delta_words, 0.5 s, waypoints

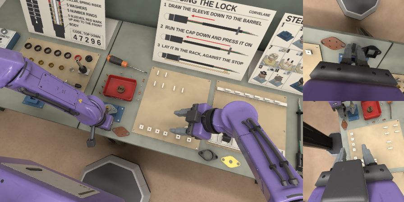R 81 610 163, -61 77 18, 28 0 96, 51. L -191 762 186, 0 100 0, -96 0 28, 17. Base. Camera 787, 0 93 36, 100 0 0

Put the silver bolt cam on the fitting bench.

R up 1 near 1 L up 70 away 20 cw 50 open 21 B501500501
